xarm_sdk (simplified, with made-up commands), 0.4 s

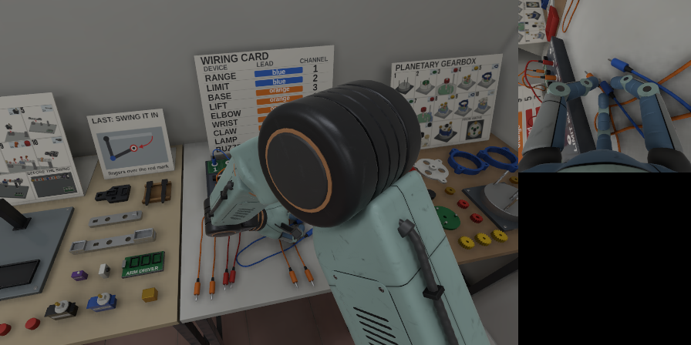R 415 16 21, 20 -79 -59, -13 57 -81, 22, tips 0 -19 147, 16 9 146, -17 8 146. Base. Camera 63 195 598, 68 -13 -72, -19 -98 0
arm.set_servo_cartesian([415.3, 15.8, 20.7, -125.9, 0.7, -166.2])
arm.set_gripper_position(131)
arm.move_thumb(0.0, -19.0, 146.6)
arm.move_index(16.2, 9.4, 146.3)
arm.move_middle(-17.3, 8.0, 146.4)
base.move(0.0, 0.0, 0.0)

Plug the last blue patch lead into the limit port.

arm.set_servo_cartesian([411.0, 14.6, 20.7, -125.9, 0.6, -166.3])
arm.set_gripper_position(133)
arm.move_thumb(0.0, -19.4, 146.1)
arm.move_index(16.4, 9.7, 146.4)
arm.move_middle(-15.3, 11.0, 146.4)
